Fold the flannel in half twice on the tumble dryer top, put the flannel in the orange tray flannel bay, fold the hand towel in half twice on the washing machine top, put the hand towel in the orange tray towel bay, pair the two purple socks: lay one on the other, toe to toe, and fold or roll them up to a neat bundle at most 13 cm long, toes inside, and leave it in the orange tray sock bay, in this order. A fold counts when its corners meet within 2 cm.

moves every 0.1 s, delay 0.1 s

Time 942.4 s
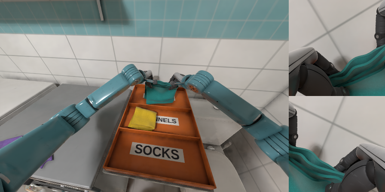C540 R538582371471589536516467593007t514532625i522553626m504554627e593572278 L509582376531591526483533407007t516469625i521447626m504446625e434576303 E509540

R500494501e474516494 L500494501500500500500e521509486
R500501501e482515497 L500501501
Le506506497
hold
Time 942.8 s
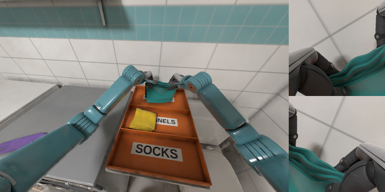C540 R538584373471589536516468593007t514532625i522553626m504554627e586580277 L509584378531591526483532407007t516469625i521447626m504446625e440581300 E509540

R500498500
hold
hold
hold
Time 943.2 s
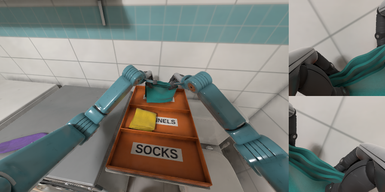C540 R538584373471589536516467593007t514532625i522553626m504554627e586580277 L509584378531591526484532407007t516469625i521447626m504446625e441582300 E509540

hold
hold
hold
hold
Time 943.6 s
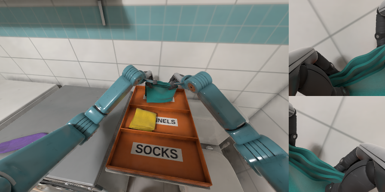C540 R538584373471589536516467593007t514532625i522553626m504554627e586580277 L510583378531591526484533407007t516469625i521447626m504446625e441582300 E509540

hold
hold
hold
hold
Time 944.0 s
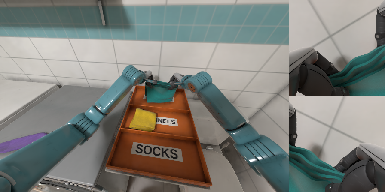C540 R538584373471589536516467593007t514532625i522553626m504554627e586580277 L509583378531591526484533407007t516469625i521447626m504446625e441582300 E509540

hold
hold
hold
hold
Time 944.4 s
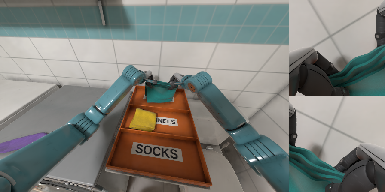C540 R538584373471589536516467593007t514532625i522553626m504554627e586580277 L509583378531591526484533407007t516469625i521447626m504446625e441582300 E509540

hold
hold
Le495495503
Le485486508
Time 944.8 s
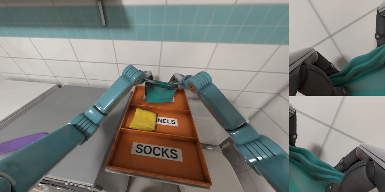C540 R538584373471589536516467593007t514532625i522553626m504554627e586580277 L510584378531591526483533407007t516469625i521447626m504446625e440581301 E509540

L500499500e479479511
Le479476511
L500500500e481475510
Le483474509
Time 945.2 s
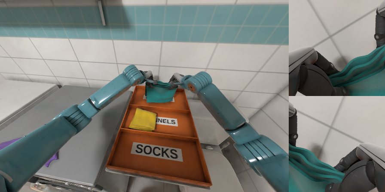C540 R538584373471589536516467593007t514532625i522553626m504554627e586580277 L510584378531591527484533407007t516469625i521447626m504446625e432572305 E509540

Le485473509
Le487472508
Le490472507
hold
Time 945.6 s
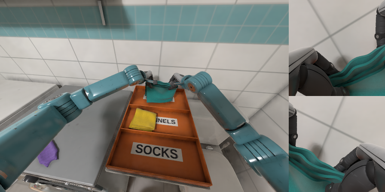C540 R538584373471589536516467593007t514532625i522553626m504554627e586580277 L510583378531591527484533407007t516469625i521447626m504446625e426560309 E509540

Le497491501
L500500500
hold
hold
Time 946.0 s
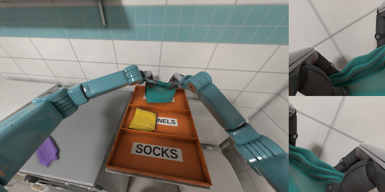C540 R538584373471589536516467593007t514532625i522553626m504554627e586580277 L510584378531591527484533407007t516469625i521447626m504446625e425558309 E509540

hold
Re503496501
Re512487503 L500500500
Re518479504
Re519475504
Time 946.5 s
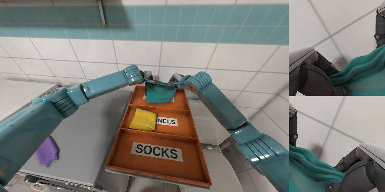C540 R538584373471589536516467593007t514532625i522553626m504554627e590575278 L510584378531591526484533407007t516469625i521447626m504446625e426558309 E509540

Re518473504
Re515473504
R500500500499500500500e513472503
Re511472503
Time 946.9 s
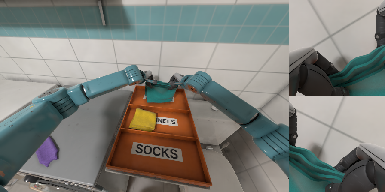C540 R538584373471589536516467593007t514532625i522553626m504554627e597564279 L510583378531591526484533407007t516469625i521447626m504446625e425558309 E509540

Re509475502
hold
hold
hold
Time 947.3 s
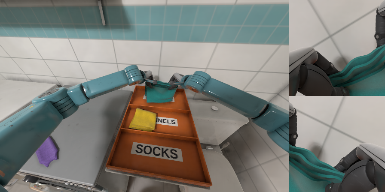C540 R538584373471589536516468593007t514532625i522553626m504554627e599557280 L510583378531591526484533407007t516469625i521447626m504446625e425558309 E509540

hold
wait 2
R500500498499500500500 L500500498499500500500
R500500497498500500500 L499500496498499501500
R499500495496499501500 L498500493496499501500
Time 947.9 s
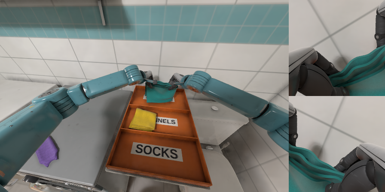C540 R538584372471589534516469594007t514532625i522553626m504554627e599557280 L509584377530592525484531406007t516469625i521447626m504446625e425557309 E509540

R499500493495498501500 L498500491495499501500
R499500491494498501500 L498500490494499501500
R499499490494499500500 L498499488493498501500
R498499489494499500500 L498499487493498501500
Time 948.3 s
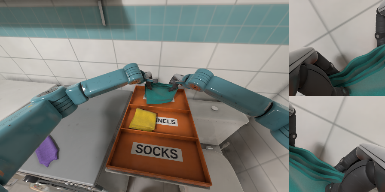C540 R538584368469591527514477596007t514532625i522553626m504554626e600556280 L508584372529594518485523404007t515469625i521447626m504446625e425556309 E509540

R498499488494499501500e503492499 L498499487494499501500
R497500488495499501500 L497500488496499501500
R497501487496499500500 L497500487497499501500
R497501487497500500500 L497501487
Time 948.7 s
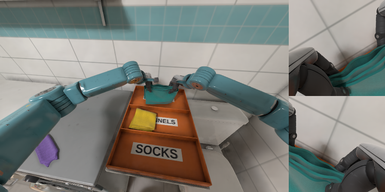C540 R536584363469593520513484598006t514531625i522553626m504553626e601554279 L507584367527595512487516402007t515469625i521448626m504446625e424556309 E509540

R498500487 L497500487498500500500
R498500487498500501500 L497501487498501500500
R497500487 L497501488498501500500
R498500487498500500500 L498502488498500500500
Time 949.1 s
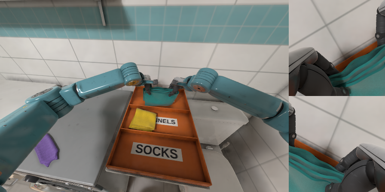C540 R535584358468593518513486598006t514531625i522553626m504553626e603554278 L506584361527596510486514402007t515469625i521448626m504446625e421557308 E509540

R498501488 L499502487
R498501487 L498501486
R497501486501500500500 L497501486501500500500
R497501486502500500500 L497501486502500500500e492499499
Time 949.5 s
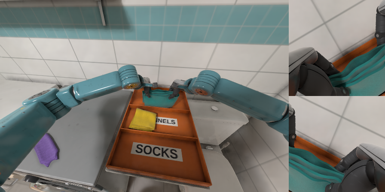C540 R534585352468593518514486598006t514531625i522553626m504553626e605555276 L505585356528596510487514402007t515469625i521448626m504446625e419558307 E509540

R497501486502500500500 L497501486502500500500
R497502486503499499500e506501495 L497501487503500500500
R497502486504499499500 L497502486504500500500
R497503487505500499500 L498503486505500500500
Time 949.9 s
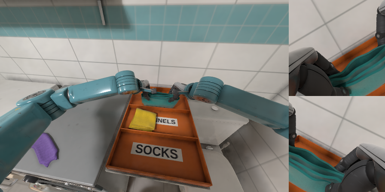C540 R533585346469592522513481597006t514531625i522553626m504553626e608556274 L504585350528595515487519403007t515469625i521448626m504446625e416558306 E509540

R497505487506500499500 L498504486506499499500
R498506487507499499500 L498506487507499499500
R498506487508499499500 L498506487508499499500
R498507487510499499500 L498507487509499499500
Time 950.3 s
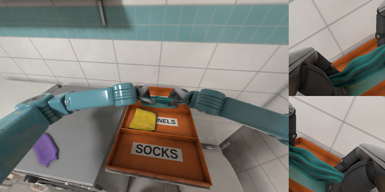C540 R532587341470590531512471595007t514532625i522553626m504554626e610560270 L503587344529592525488529405007t515469625i521447626m504446625e413562305 E509540

R498508488511498499500 L498508487511499499500
R497509489511498499500 L498509487512499499500
R497509489512498499500e504514488 L498509487513498499500
R498510490514498499500 L498510488514498499500
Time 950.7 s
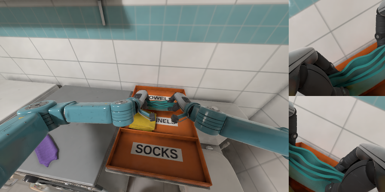C540 R531591336470584545509455589007t515532625i522553626m504554627e612566265 L502590339530586541491546411007t515469625i521447626m504446626e412568302 E509540

R499511492516498499500 L499511489515498499500e501515494
R499512495517498499500 L499512492516498499500
R500512497517498499500 L500511495517498499500
R500510498517498499500e499517486 L500510496517498499500
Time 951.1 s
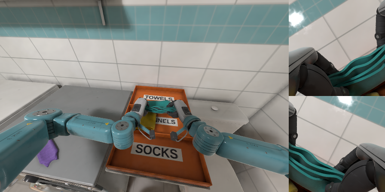C540 R531595335470572563506435576006t515532625i522554626m504554627e612575258 L502594337530574561494565424007t515468625i521447626m504446626e413575299 E509540

R500508499515498499500 L500509496515498499500
R500506499511499499500 L500507497511498499500
R500505499508499499500 L500504499507499499500
L500502500504500500500
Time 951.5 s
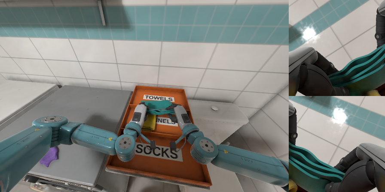C540 R531597335470560574503423564006t515533625i522554626m504555627e612580255 L502597336529562573497577436007t516468625i521446626m504445626e415580297 E509540

Lt501481494
R500500501501500500500
hold
hold
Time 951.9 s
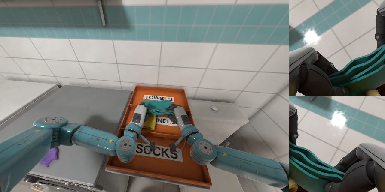C540 R531598335469559575503422563006t515533625i522554626m504555627e612581254 L502597336529561574496578437007t516468625i521446626m504445626e415581296 E509540

hold
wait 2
R501497501498500500500 L500497501498500500500
R501494503495501501500 L500494503496500500500
R501490505493501501500 L500491505493501500500e498489507
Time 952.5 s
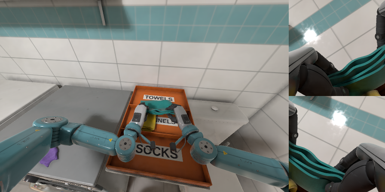C540 R531597335470562573504424565006t515533625i522554626m504555627e612579255 L502596336529563572497576435007t516468625i521446626m504445626e414580297 E509540

R501487507490501501500 L501488508490501501500
R502484509487501501500 L501485510487501501500
R503482509486502501500 L501484511486501501500
R502482509486502501500e501473517 L501483512486502501500
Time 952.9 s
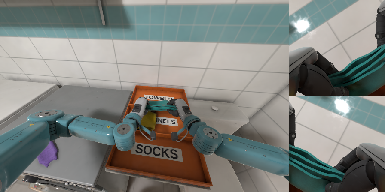C540 R532590338470573562506437577006t515533625i522554626m504554627e613572261 L502590340529575559495563423007t515468625i521447626m504446626e413573300 E509540

R502484510485501501500 L502482512486502501500
R503484510487501501500 L502483512488502501500
R503484510489502501500 L503484512490501501500
R503484511491502500500 L503485513490501500500e502481507
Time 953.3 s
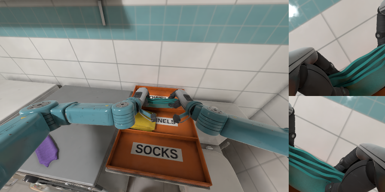C540 R533584342470582548509452588006t515532625i522554626m504554627e612562267 L503584344530585544492548413007t515469625i521447626m504446626e414565304 E509540

R502485512491501500500 L502485513491502500500
R502486512491501501500 L501486514491502501500
R503487513491502501500 L502488515491501501500
R503487514493501501500 L503489516493501501500
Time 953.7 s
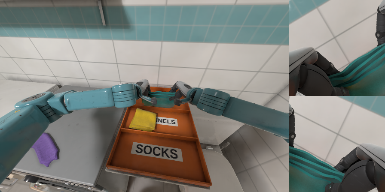C540 R534579347470588537511464593006t515532625i522553626m504554626e610555272 L504579350530590531489536407007t515469625i521448626m504446625e415558306 E509540

R503488515495501501500 L502490516495501501500
R502490516496501501500 L502491516497501500500
R502492517497501500500 L503492517497501500500
R503495517498501500500 L503494518
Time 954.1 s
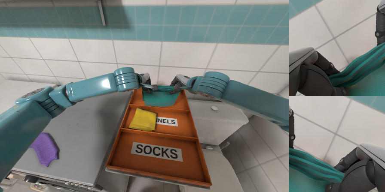C540 R535574354470590532513471595006t515532625i522553626m504554626e607552275 L505575357529592525488530405007t515469625i521448626m504446625e418555308 E509540

R504497517498501500500 L503497519498501500500
R504499517499501500500e495495505 L503500519499501500500
R504501517501501500500 L503500518501501500500
R504502517 L503500518502501500500
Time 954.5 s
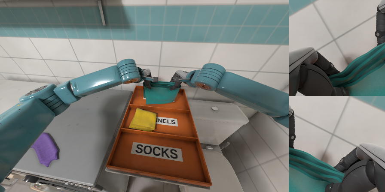C540 R536574361470590531514472595006t514532625i522553626m504553626e605550277 L507574365530593523486528405007t515469625i521448626m504446625e421554309 E509540

R503502517501501500500 L502500518e505496502
R502502517501502500500 L502501518501501500500
R502502517 L503502518501501500500
R503502517502501500500 L503504518501501500500
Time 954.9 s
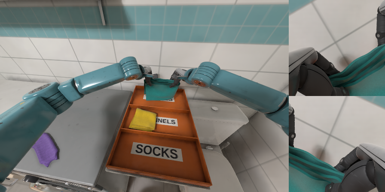C540 R537575368470590533516471594006t514532625i522553626m504553626e601550280 L508575372530592524485530406007t515469625i521448626m504446625e423553310 E509540

R504502517 L504504519502501499500
R504504516502501499500 L504504518502501499500
R504504516503502499500 L503504517503501500500
R504505516 L503505516503501500500
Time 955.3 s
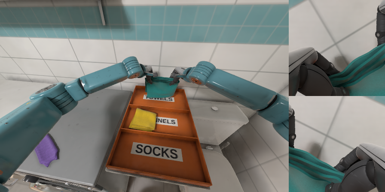C540 R539576375472589536517468593006t514532625i522553626m504554626e598552282 L510576380531591526484533407007t515469625i521448626m504446625e427554310 E509540

R503506516503501500500 L503506517503501499500
R503507516503501500500 L502507517503501499500
R503508515503501500500e493502504 L502507516503501499500
R502507513503501499500 L502507515503501500500
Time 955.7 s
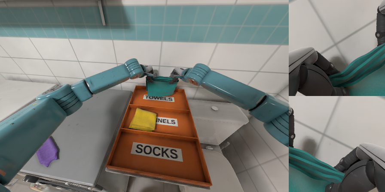C540 R540579382472588539518464592006t514532625i522553626m504554626e595553283 L511579387532590529482536408007t516469625i521448626m504446625e430555310 E509540

R502506511503501499500 L502507512503501500500
R502505508502501500500 L502505509
R501503506502501500500 L501503506
L501501503501501500500
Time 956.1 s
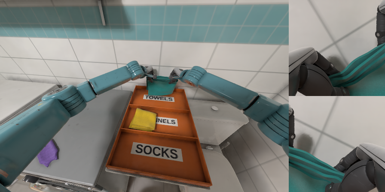C540 R541581386474586543519461590006t514532625i522553626m504554627e592554284 L512581392533589531482539410007t516469625i521448626m504446625e433556310 E509540

hold
hold
hold
hold
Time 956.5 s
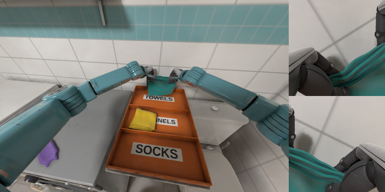C540 R541581386474586543519461590006t514532625i522553626m504554627e592554285 L512581392533589532481539410007t516469625i521448626m504446625e433556310 E509540

hold
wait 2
R501500501 L500500501501500499500
R501501502502501499500 L501500503502500499500
R500501503504501499500 L501500504503501499500
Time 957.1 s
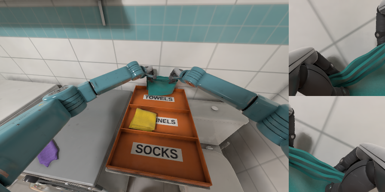C540 R541581387474586543519460590006t514532625i522553626m504554627e592555285 L512581392534588533481540410007t516469625i521448626m504446625e433557310 E509540

R500501503504501499500 L501500505504501499500
R500501503504501499500 L500500505505501499500
R500501503505501499500 L500501505505501499500e499501500
R501501504505501499500 L500502505505501499500
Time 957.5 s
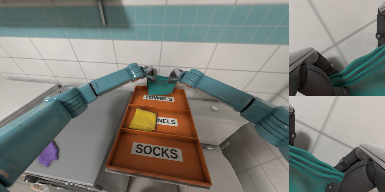C540 R541582388476584549520455587006t514532625i522553626m504554627e592557284 L512581394535586537480546413007t516469625i521447626m504446625e433558310 E509540

R501501504505501499500 L501501506505501499500
R501501504505501499500 L501501505505501499500
R501501504505501499500 L501501505505501498500
R500501504505501498500 L501501505505501498500
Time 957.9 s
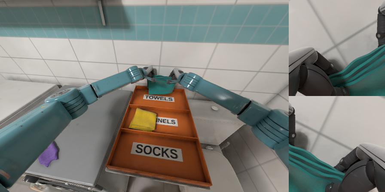C540 R542582390478580555520448583006t514532625i522554626m504554627e591560284 L513582397537582543480552417007t516469625i521447626m504446625e434560310 E509540

R500501504505501499500 L501501506505501499500
R501501504505501499500 L501501505505500499500
R501501504506501499500 L502501505506500499500
R501501505507501498500 L501501505507501498500
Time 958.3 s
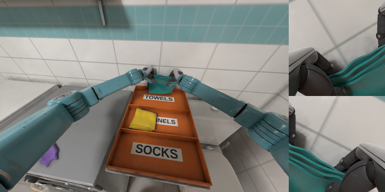C540 R542582392481577561520442579006t515533625i522554626m504554627e589563284 L513582399539578548480558421007t516469625i521447626m504446626e435563309 E509540

R500503504507501498500 L500502504507501498500
R500504502 L500504502
R500505500 L500505501
R500504499 L500504500
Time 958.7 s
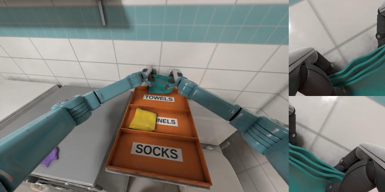C540 R542583394483572567520436574006t515533625i522554626m504555627e588566283 L514583401541574553481564426007t516468625i521447626m504446626e436566308 E509540

R500503499 L500503499
hold
hold
hold
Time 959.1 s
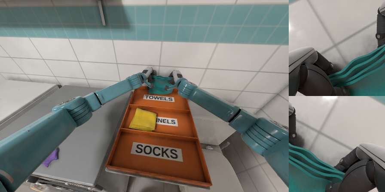C540 R542584393483572567520436574006t515533625i522554626m504555627e588567283 L514584401541574553481564426007t516468625i521447626m504446626e436567308 E509540

R500500499498499500500 L499500500498500500500
R500500498496499501500e503490502 L499500498496500501500
R500499497493499502500 L499499496493500502500
R500498496490499503500 L499498495490499503500
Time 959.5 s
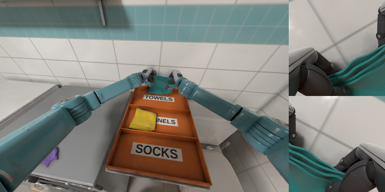C540 R542585393481576562520441578006t515533625i522554626m504554627e589563284 L513584400540577549480560422007t516468625i521447626m504446626e435564309 E509540

R499498495487499503500 L498500494487499504500
R499499493486499503500 L498500494486499504500
R499499493487498503500 L498499493487499503500
R500500494487498503500 L500499493488499503500e504483504
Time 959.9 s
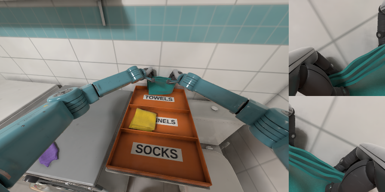C540 R541585390476585547521457588006t514532625i522553626m504554627e590557285 L512585397535587534479543412007t516469625i521447626m504446625e436557310 E509540

R500500495488498503500 L500500492488499503500
R499500495489498502500 L499501492489498503500
R500501495490499502500 L498501493490498503500
R500501495491499502500 L498501493491498502500
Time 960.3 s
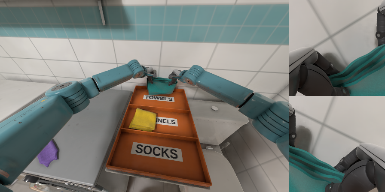C540 R541585387472590532520473594006t514532625i522553626m504553626e589552286 L512585393531593521480527406007t516469625i521448626m504446625e438552311 E509540

R499501494494499501500 L498501492494499501500
R499501493 L498501492
R499502492499499500500 L498502492499499500500
R499503492 L499503492499499501500
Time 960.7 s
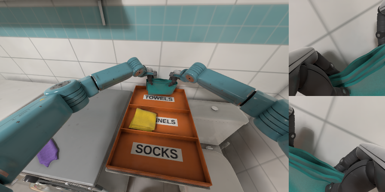C540 R541586384471592527519478596006t514532625i522553626m504553626e590552286 L511586389530594516481522404007t515469625i521448626m504447625e436552311 E509540

R500504492500499500500 L499503492
R499504493 L498503492500499500500
R499504493502499500500 L498504492502499499500
R499504492504498499500e509502495 L498505492504499499500
